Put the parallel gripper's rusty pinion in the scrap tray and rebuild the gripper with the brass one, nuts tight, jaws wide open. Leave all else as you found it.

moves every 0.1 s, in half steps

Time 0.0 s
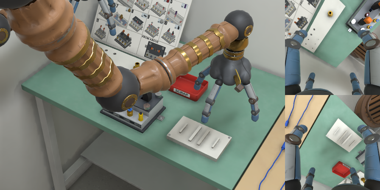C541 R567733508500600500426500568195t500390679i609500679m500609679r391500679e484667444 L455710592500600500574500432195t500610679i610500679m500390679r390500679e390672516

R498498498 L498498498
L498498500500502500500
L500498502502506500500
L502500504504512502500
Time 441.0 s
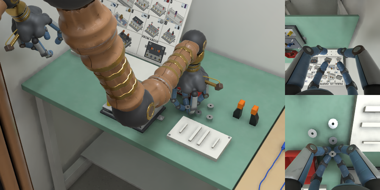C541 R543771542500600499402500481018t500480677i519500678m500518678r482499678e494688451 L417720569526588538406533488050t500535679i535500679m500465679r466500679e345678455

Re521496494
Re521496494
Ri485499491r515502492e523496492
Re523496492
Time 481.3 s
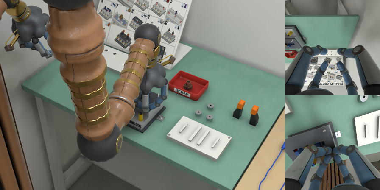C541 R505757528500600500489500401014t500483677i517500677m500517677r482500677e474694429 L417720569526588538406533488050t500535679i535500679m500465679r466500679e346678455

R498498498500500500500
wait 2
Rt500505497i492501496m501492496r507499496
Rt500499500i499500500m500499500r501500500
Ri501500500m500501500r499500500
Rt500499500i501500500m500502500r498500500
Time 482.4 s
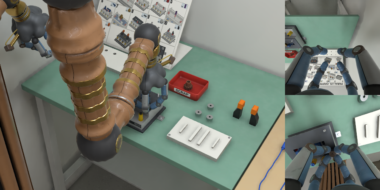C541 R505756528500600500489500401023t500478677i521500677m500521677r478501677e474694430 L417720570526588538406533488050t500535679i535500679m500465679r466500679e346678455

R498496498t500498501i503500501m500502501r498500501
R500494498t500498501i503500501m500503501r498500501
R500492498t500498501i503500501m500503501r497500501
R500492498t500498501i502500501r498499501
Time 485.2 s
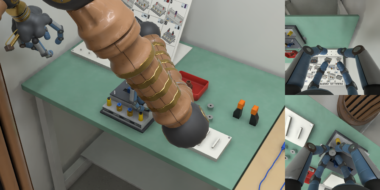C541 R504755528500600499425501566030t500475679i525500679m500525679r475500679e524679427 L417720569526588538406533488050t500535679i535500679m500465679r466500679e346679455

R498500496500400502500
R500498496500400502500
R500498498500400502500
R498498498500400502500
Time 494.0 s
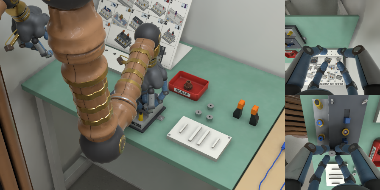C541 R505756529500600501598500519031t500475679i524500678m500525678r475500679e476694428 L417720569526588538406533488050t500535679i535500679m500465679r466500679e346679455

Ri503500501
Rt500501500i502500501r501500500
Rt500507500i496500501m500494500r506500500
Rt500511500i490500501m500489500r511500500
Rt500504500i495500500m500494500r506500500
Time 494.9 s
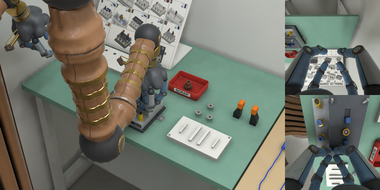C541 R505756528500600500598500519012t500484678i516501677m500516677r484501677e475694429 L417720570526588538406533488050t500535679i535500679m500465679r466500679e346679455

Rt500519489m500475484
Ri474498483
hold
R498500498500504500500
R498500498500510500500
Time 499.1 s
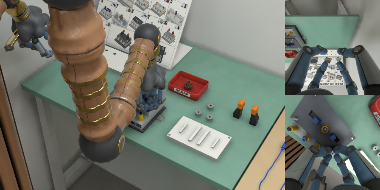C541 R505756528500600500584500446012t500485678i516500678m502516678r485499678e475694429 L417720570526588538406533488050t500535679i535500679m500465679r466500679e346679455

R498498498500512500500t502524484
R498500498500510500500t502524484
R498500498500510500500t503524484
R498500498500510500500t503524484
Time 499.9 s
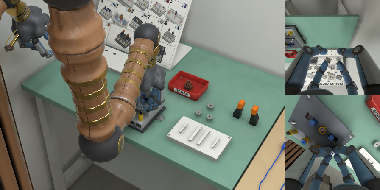C541 R505756528501600500579499439012t500485678i516500678m502516678r485500678e475694429 L417720570526588538406533488050t500535679i535500679m500465679r466500679e346679455

R498500498500506500500t503524485i467506476m485468477
Rt503524485
R498500498500506500500t503524485
Rt503523484i467506477r529496480
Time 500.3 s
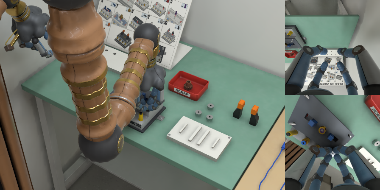C541 R504756528501600500578499437012t500485678i516500678m502517678r485500678e475694429 L417720570526588538406533488050t500535679i535500679m500465679r466500679e346679455

R498500498500506500500t503523485i468506478m485469478r528496481
Rt503522485i469506478m484470478
R500500498500506500500t503522485
Rt503522486r527495482
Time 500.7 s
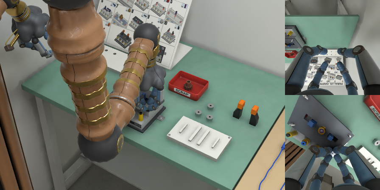C541 R504756528501600500577499436012t500485678i516500678m502517678r485501678e474694429 L417720570526588538406533488050t500535679i535500679m500465679r466500679e346679455

Rt503522486
R500500496502506500500t503522486
Rt503522485m483469478
Rt504522486m483470478
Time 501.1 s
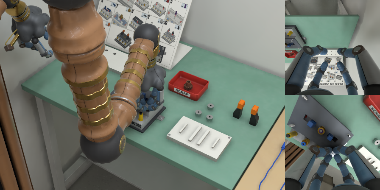C541 R505756528501600501576500435012t500485678i516500678m502517678r485501678e476694428 L417720570526588538406533488050t500535679i535500679m500465679r466500679e346679455

R498500498t504522486i470507479
R498500498500504500500t504522486
Rt504521486
Rt504521486
Rt504521486
Rt504522486
Rt502512493i483504490m490482489r516497491
Rt500501499i498500499m499498499r502500499
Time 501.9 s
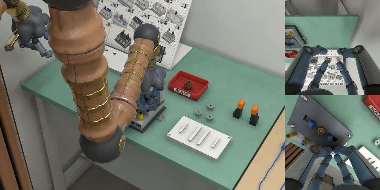C541 R505756528501600500575500434012t500485678i516501678m502517678r485501678e475694428 L417720570526588538406533488050t500535679i535500679m500465679r466500679e346679455

Rt500499500i501500500m500501500r499500500
Rt500499500i501500500m499501500r499499500
Rt500499499i501501499m498502499r498499499
Rt500498499i502501499m498502499r498499499
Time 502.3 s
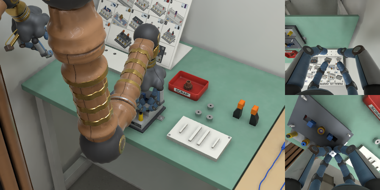C541 R504756528501600500575500434017t500482679i518500679m503519679r483501679e476694428 L417720569526588538406533488050t500535679i535500679m500465679r466500679e346679455

Rt500495500i505500500m499505500r495500500
Rm499504501
Ri503500501m499502501r496499501
hold
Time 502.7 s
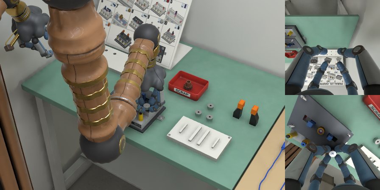C541 R505756528501600500575500433026t500478679i523500679m501523679r478500678e475694428 L417720570526588538406533488050t500535679i535500679m500465679r466500679e346679455

R500498498t500499500m499500500
hold
R498496498
R498492498
R500488498
R500486498
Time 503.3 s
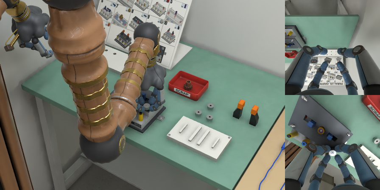C541 R505755528501600500575500433026t500477678i523500679m500523679r477500679e475694428 L417720570526588538406533488050t500535679i535500679m500465679r466500679e346679455

R500482498
R500478498
R498482498
R498492498
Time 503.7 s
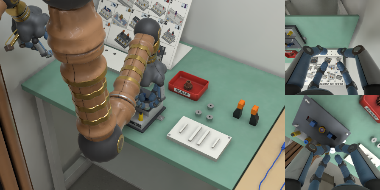C541 R505751528501600501575500433026t500477678i523500679m500523679r477500679e474694429 L417720570526588538406533488050t500535679i535500679m500465679r466500679e346679455

hold
hold
hold
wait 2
Re502500502
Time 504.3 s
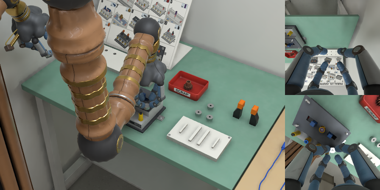C541 R505751528501600500575500433026t500477678i523500679m500523679r477500679e474694429 L417720570526588538406533488050t500535679i535500679m500465679r466500679e346679455

Re508500499
Re516498497
Re520498496
Re523498494
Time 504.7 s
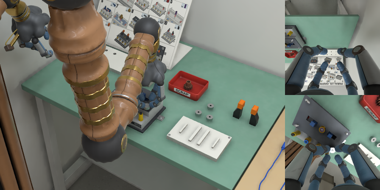C541 R505751528501600500575500433026t500477678i523500679m500523679r477500679e477694429 L417720570526588538406533488050t500535679i535500679m500465679r466500679e346679455

Rt500496500i503500500m500503500r497500500e527498494
R500496498500496500500t500494500i505500500m500506500r494500500e529496495
R502496500500490500500i505500500e528496497
R506494499500484500500e528496497
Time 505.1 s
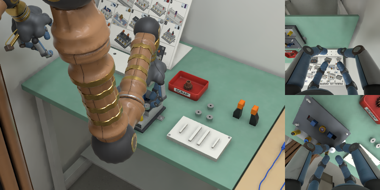C541 R505750528501600500577499436036t500472678i527500679m500528678r473500679e483693427 L417720570526588538406533488050t500535679i535500679m500465679r466500679e346678455

R506490499500478502500e528496497
R510488499500472502500
R512490501500468500500
R518492500500466500500
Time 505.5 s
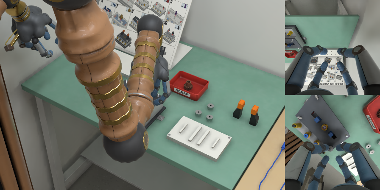C541 R507749529501600500587499450038t500471678i529500679m500529679r471500679e491692427 L417720570526588538406533488050t500535679i535500679m500465679r466500679e346679455

R520494500502466500500
R524496500502466502500e551486497
R526496502500466502500e554484499
R526498502500468500500e552484501
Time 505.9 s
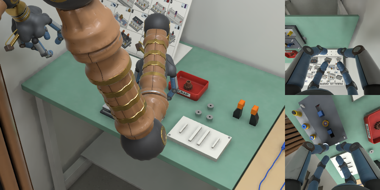C541 R512748529500600500597500475038t500471678i529500679m500529679r471500679e502689427 L417720569526588538406533488050t500535679i535500679m500465679r466500679e346678455

R526500502500468500500
R526498502500466500500
R526498502502466500500
R526500502502468500500
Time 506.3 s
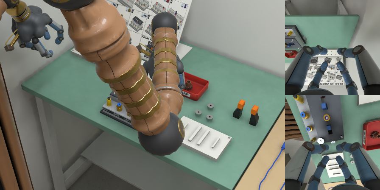C541 R518748530501600500600499504038t500471678i529500679m500529679r471500679e511686427 L417720570526588538406533488050t500535679i535500679m500465679r466500679e346679455

R528500503500468500500
R526498504500466500500e548476504
R526500504500466502500
R528500503500466502500
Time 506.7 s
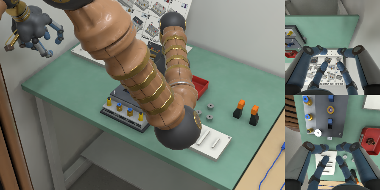C541 R525748531500600500596500529038t500471678i529500679m500529679r471500679e521681428 L417720569526588538406533488050t500535679i535500679m500465679r466500679e346679455

R528498503502468500500e524486502
R526498500502468500500e520488502
R524498500500466500500
R526498502500466500500
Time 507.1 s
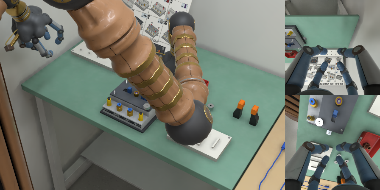C541 R530748532500600500587500550038t500471678i529500679m500529679r471500679e527677428 L417720569526588538406533488050t500535679i535500679m500465679r466500679e345678455

R528498505500468500500
R528498505500468500500
R526498502500466500500
R526498502502466500500
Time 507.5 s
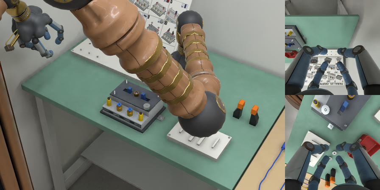C541 R536748533500600500571500570038t500471678i529500679m500529679r471500679e534672429 L417720569526588538406533488050t500535679i535500679m500465679r466500679e346679455

R526498502502468500500e534472505
R524498502500468500500
R526498502500466500500
R524500502500466500500
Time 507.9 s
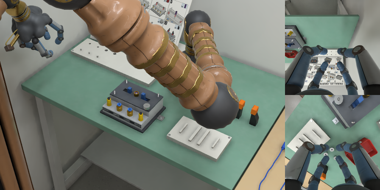C541 R543748534500600500548500588038t500471678i529500679m500529679r471500679e541667430 L417720569526588538406533488050t500535679i535500679m500465679r466500679e345678455

R522504504500468500500
R522510502500468500500
R520514504502466500500
R520520502502466500500
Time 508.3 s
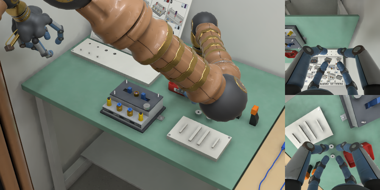C541 R548751535500600500524500597038t500471678i529500679m500529679r471500679e545663432 L417720569526588538406533488050t500535679i535500679m500465679r466500679e345678455

R516524501500468500500
R512530501500468500500e513486515
R508534501500468500500e511488515
R504538498500470500500e503494512
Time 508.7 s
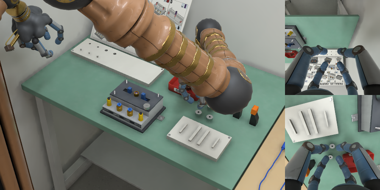C541 R551756535499600500501500600038t500471678i529500679m500529679r471500679e547660435 L417720569526588538406533488050t500535679i535500679m500465679r466500679e345678455

R500540498502474498500e497500512
R498530498502482498500
R498520498500488500500
R498508500500494500500
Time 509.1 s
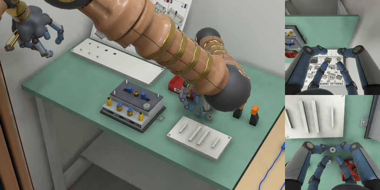C541 R552765535499600500483500599038t500471678i529500679m500529679r471500679e547660437 L417720569526588538406533488050t500535679i535500679m500465679r466500679e345678455

hold
hold
R498498498
Rt500502500i498500500m500498500r502500500
R500502500t500503499i494500498m500494498r506500498
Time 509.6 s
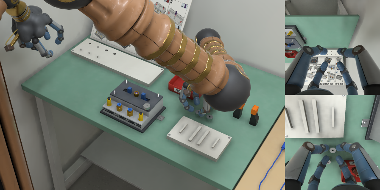C541 R552765535500600500482500598037t500472678i528500679m500529679r471500679e547660437 L417720569526588538406533488050t500535679i535500679m500465679r466500679e345678455

R500508502t500501500i498500500m500498500r502500500
R498514504t500504498i493500497m500494497r507500497
R498518504t500509496i487500494m500487494r513500494
R498518500t500501500i499500500m500499500r501500500
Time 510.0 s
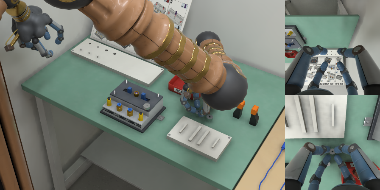C541 R552768536499600500483500598024t500477676i520500676m500521676r480500676e546661439 L417720569526588538406533488050t500535679i535500679m500465679r466500679e345678455

R496514498t500496502i507500503m500506503r494500503
R498510498t500494503
R502510498i507500503
hold
